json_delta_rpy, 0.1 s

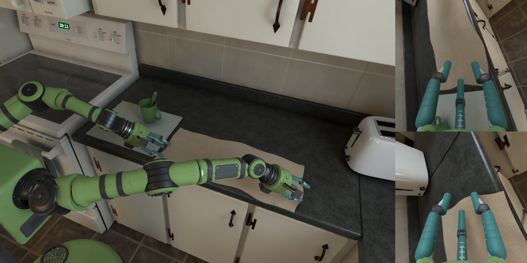R 466 -856 39, 36 -72 -59, -91 -13 -39, 46. L 437 -349 66, 34 -70 -62, -92 -10 -39, 46. Camera -168 -734 774, 70 28 -66, 39 -92 2

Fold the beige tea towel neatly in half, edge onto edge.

{"right": {"position": {"x": -7.3, "y": 4.9, "z": 4.5}, "rotation": {"roll": 2.4, "pitch": 1.1, "yaw": 0.4}}}
